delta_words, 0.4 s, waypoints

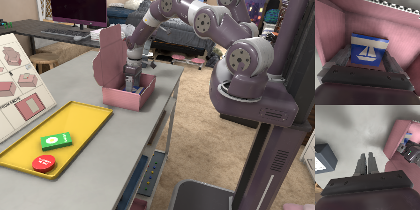R -31 339 1209, -19 97 -17, 10 -15 -98, 10. L -73 466 1005, 0 100 0, -25 0 -97, 94. Base. Camera 1283, 5 47 88, 100 -10 0

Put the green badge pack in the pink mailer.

R tipaway 0 L left 1 up 10 near 2 open 1 B500500500
